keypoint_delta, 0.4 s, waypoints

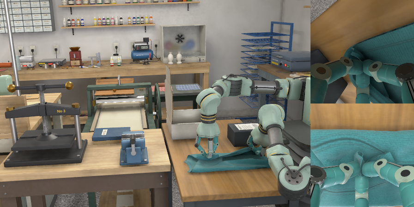R 201 591 1290, 1 100 0, 90 -1 -43, 2, tips 0 -11 144, 8 3 142, -7 3 142. L 418 599 1340, -4 85 52, 6 53 -85, 0, tips 0 7 143, 5 -2 141, -5 -2 142. Base. Camera 622, -1 27 96, 100 3 0

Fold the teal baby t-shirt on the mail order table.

R500503500488500506513500494t500520487i476488481m524487480 L500502500501509484498488518t500481487i477511482m524513480
